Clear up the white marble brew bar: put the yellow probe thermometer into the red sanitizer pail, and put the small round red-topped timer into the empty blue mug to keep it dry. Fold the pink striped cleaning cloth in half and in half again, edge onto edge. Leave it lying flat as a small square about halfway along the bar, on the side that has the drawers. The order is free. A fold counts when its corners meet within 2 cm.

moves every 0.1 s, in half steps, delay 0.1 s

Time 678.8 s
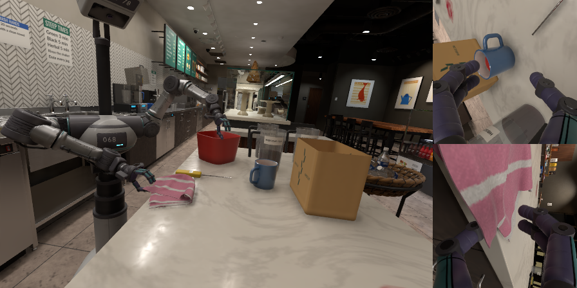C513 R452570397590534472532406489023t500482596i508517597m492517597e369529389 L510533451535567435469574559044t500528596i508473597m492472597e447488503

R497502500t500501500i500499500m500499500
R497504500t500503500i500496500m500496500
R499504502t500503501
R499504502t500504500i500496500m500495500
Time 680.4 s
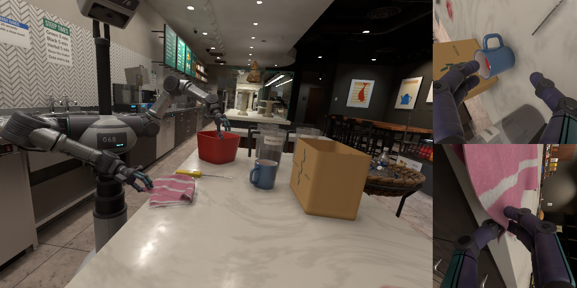C513 R451572397590534472532406489000t500495597i508504597m492504598e369531389 L510533451535567435469574559044t500528596i508473597m492472597e447488503

Ri500493499
Rt500510495i500493497m500490495
Rt500516491i500489494m500486493
R500498500t500520488i500486492m500483491
R501494498500498500500t500519489
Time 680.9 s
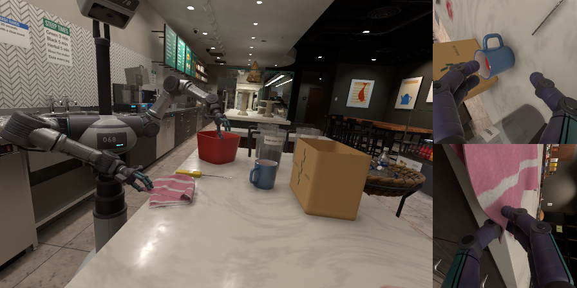C513 R451572397590534472532406489000t500497598i508502598m492503599e369530389 L510533451535567435469574559044t500528596i508473597m492472597e447488503

R501488496500496500500
R501482491500494500500
R503480490500494500500
R504482491500492500500
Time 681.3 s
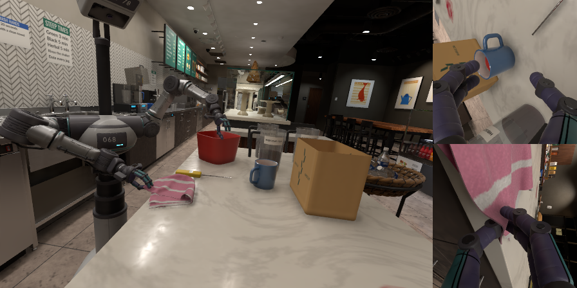C513 R451569396591534475533406491000t500497598i508501597m492503599e367528389 L510533451535567435469574559044t500528596i508473597m492472597e447488503

R505482486500492500500
R507486483500488500500
R509492481499484502500
R508494479500482503500
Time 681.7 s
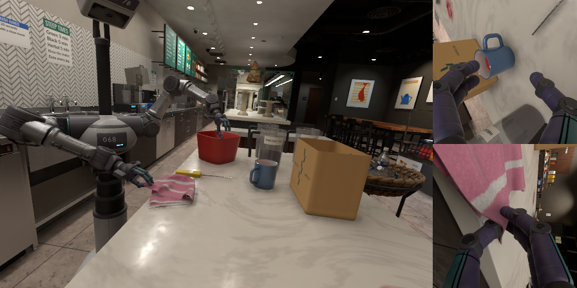C513 R453567393592534482533406493000t500497598i508501597m492503599e366527388 L510533451535567435469574559044t500528596i508473597m492472597e447488503

R509496477500482503500
R509498477500482503500
R509498477499482502500
R509498477500482500500
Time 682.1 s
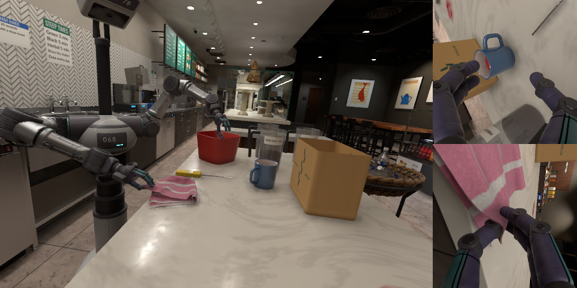C513 R455566388593536494536407498000t500497598i508501597m492502599e364528388 L510533451535567435469574559044t500528596i508473597m492472597e447488503

R509498477502482501500
R507500480500484503500
R505500486499488502500
R503498492500494500500
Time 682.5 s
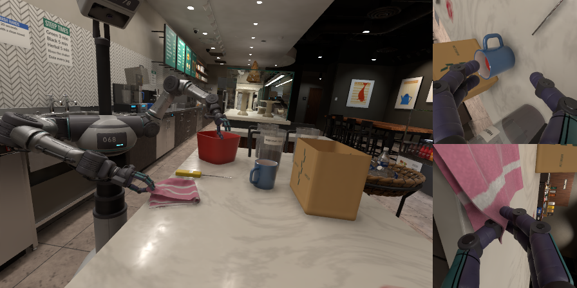C513 R457566384593537506537407503000t500497598i508501597m492502599e365532387 L510533451535567435469574559044t500528596i508473597m492472597e447488503

hold
hold
hold
R502500497500496500500
R504502491500494500500
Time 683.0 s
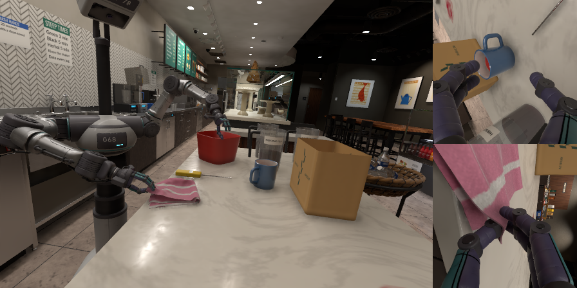C513 R457566384593537507537407503000t500497598i508501597m492502599e365532387 L510533451535567435469574559044t500528596i508473597m492472597e447488503

R507502488500492500500
R509502487500490500500
R511504485500488500500
R511502485500488500500
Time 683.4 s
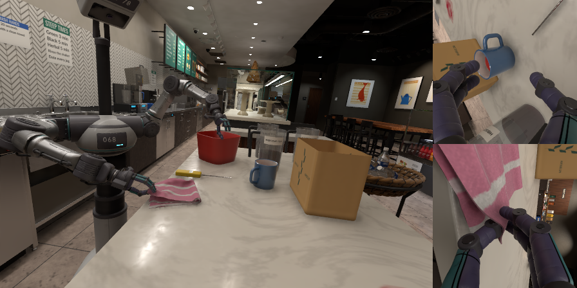C513 R459566381592537513537407505000t500497598i508501597m492502599e367535387 L510533451535567435469574559044t500528596i508473597m492472597e447488503

R509502484500490500500
R508502486500490500500
R507502488500490500500
R507502490500492500500
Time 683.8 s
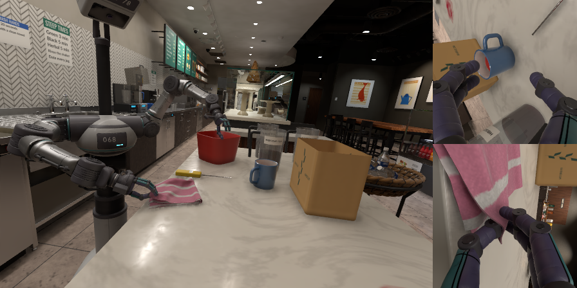C513 R461567378590537521536407508000t500497598i508501597m492502599e372540390 L510533451535567435469574559044t500528596i508473597m492472597e447488503

hold
hold
hold
hold
L485510494502502501500t500501500i500499500e491496491
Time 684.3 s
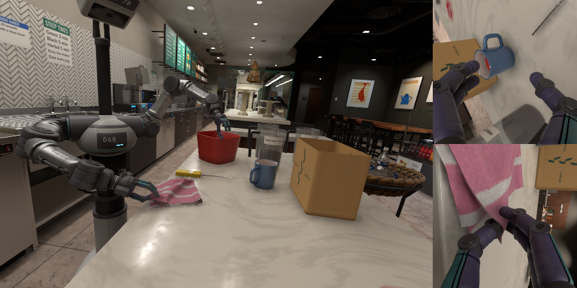C513 R462567377590537523536407509000t500497598i508501597m492502599e374541390 L510533451535567435469574559044t500528596i508473597m492472597e447488503

L467520484502504501500t500502500i500498500m500498500e483492485
L453530476503506502500e479490482
L444536471504508501500i500498500e479490482
L442536470504508501500t500501500i500498500e483492485
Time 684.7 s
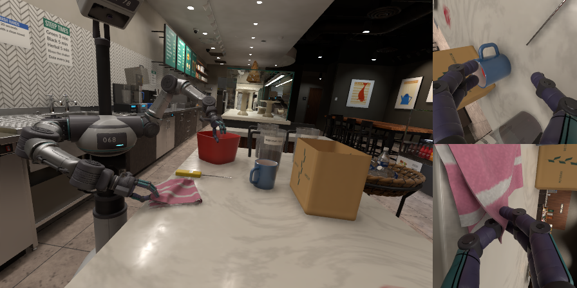C513 R462567377590537523536407509000t500497598i508501597m492502599e374541390 L503538447532569435470573562047t500530596i508472597m492471597e444487499

L445534470503508502500t500501500m500499500
L449532465505506504500
L451532462503504502500
L453530459504504501500
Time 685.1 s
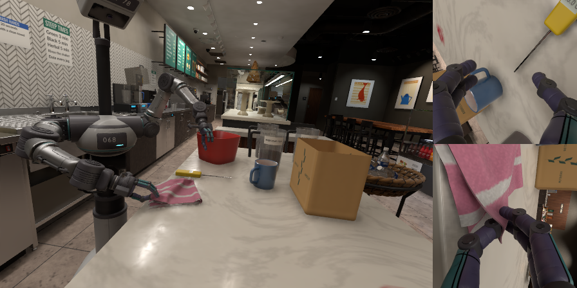C513 R462567377590537523536407509000t500497598i508501597m492502599e374541390 L492545440528571435472570565049t500531596i508470597m492470597e442486497

L457528457
L460526456503502502500
L463524456503502502500
L463522456
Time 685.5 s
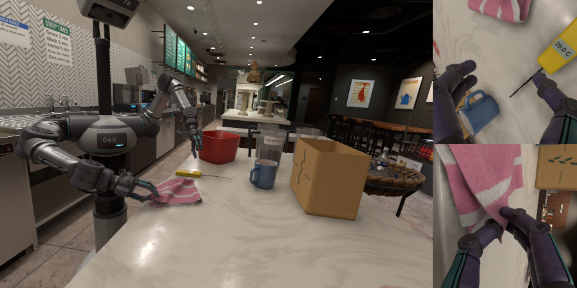C513 R462567377590537523536407509000t500497598i508501597m492502599e374541390 L484551431526573437473569567049t500531596i508470597m492470597e443487493

L465522457502502501500
L470520463502504501500
L476514472
L486508485502500501500
